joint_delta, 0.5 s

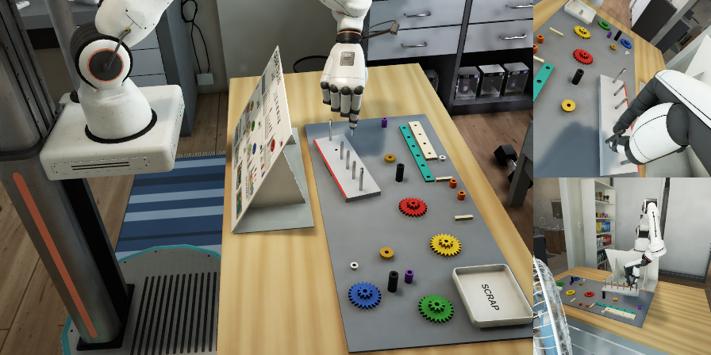R joints -22 48 82 -60 93 114, 632 92 101, 0 -4 -100, -25 -97 4, 0, tips 21 52 177, 24 76 179, 9 64 89, -15 61 79, -31 59 72. Torso joints 586. Base. Camera 427 -1044 842, -2 78 -63, 100 -3 -7

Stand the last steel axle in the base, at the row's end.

R513495547543507572501t501509497i501491497m500500500r500500500l501500501 B500500500
